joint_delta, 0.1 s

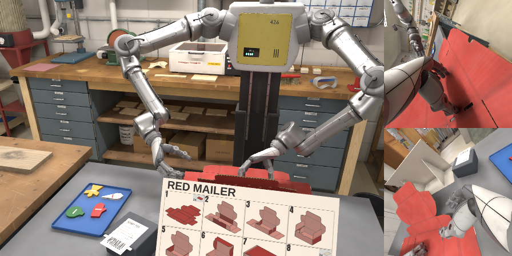R joints 49 67 -90 102 86 9 76, 610 -230 956, -1 93 -36, 93 -13 -35, 63, tips 12 11 134, 25 91 135, 7 91 135, -11 91 131. L joints 62 39 -118 99 -38 -34 75, 521 25 857, 57 -2 -82, -8 99 -8, 85, tips 10 0 133, 23 -101 135, 7 -101 135, -12 -102 131. Torso joints 880. Base. Camera 1538 18 1568, -88 -21 -43, -23 97 -1

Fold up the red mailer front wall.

R478519564530420377525506t499496500i500504500m500504500r500504500 L511503511478530587535498t500498501i502500500m500500500r500500500 T499 B500500500
